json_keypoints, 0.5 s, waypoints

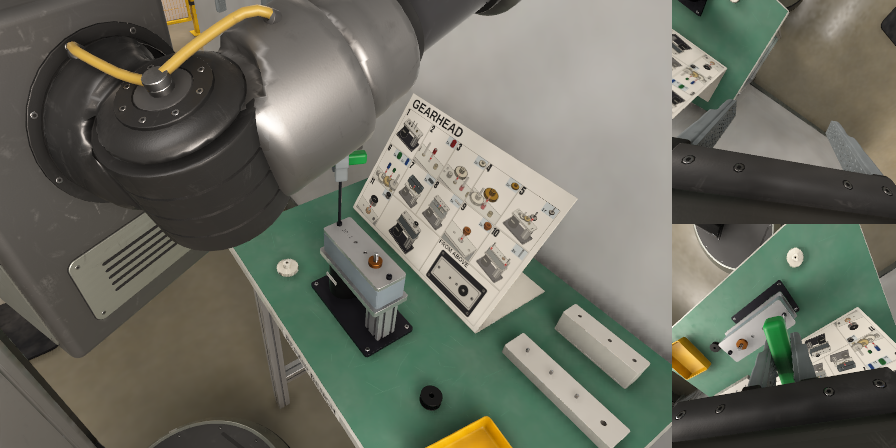R 421 -138 1109, 0 1 -100, 73 69 1, 17. L 582 189 1257, 0 0 -100, 0 100 0, 110. Base. Camera -92 -473 1554, 61 41 -68, 55 -83 0
{"right": {"points": [421.3, -139.9, 1228.8, 407.6, -151.2, 1108.7, 434.6, -125.7, 1108.9]}, "left": {"points": [581.5, 188.8, 1376.8, 581.6, 253.7, 1256.8, 581.6, 123.7, 1256.9]}, "base": [0.0, 0.0, 0.000]}

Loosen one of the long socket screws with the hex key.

{"right": {"points": [421.4, -139.3, 1229.7, 416.9, -147.4, 1109.7, 425.3, -129.3, 1109.8]}, "left": {"points": [582.4, 188.1, 1376.5, 582.4, 253.1, 1256.5, 582.4, 123.1, 1256.5]}}
